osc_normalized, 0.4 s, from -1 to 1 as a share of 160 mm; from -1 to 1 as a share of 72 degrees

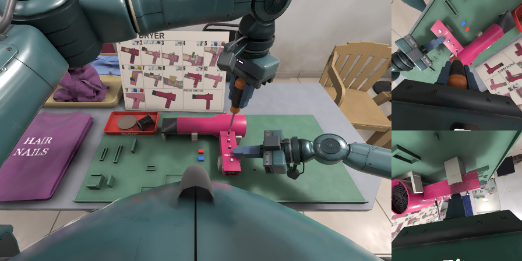R 354 -124 93, 24 86 -46, -96 27 0, 0. L 426 -108 234, 1 0 -100, 83 56 0, 29. Base. Head 0 52. Camera 104 0 510, 62 0 -78, 0 -100 0

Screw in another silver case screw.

[0.000, 0.000, 0.000, 0.000, 0.000, 0.000, 1.00, 0.007, 0.018, -0.001, -0.003, 0.000, 0.700, 1.00, 0.000, 0.000, 0.000, 0.000, 0.000]
